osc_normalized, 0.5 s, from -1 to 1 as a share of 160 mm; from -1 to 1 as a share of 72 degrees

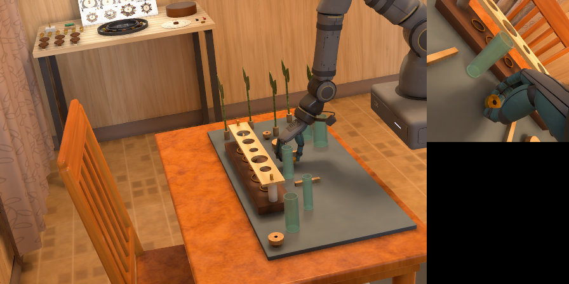R 436 -13 34, 0 0 -100, 99 14 0, 21, tips 12 22 104, 18 56 105, 4 54 105. Base. Camera 752 1483 845, -6 -90 -43, -99 12 -11

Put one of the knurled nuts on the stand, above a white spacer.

[0.004, 0.007, 0.275, 0.000, 0.000, 0.000, 0.86, 0.000, 0.000, 0.000, 0.000, 0.000, 0.000, 0.000, 0.000, 0.000, 0.000, 0.000, 0.000]
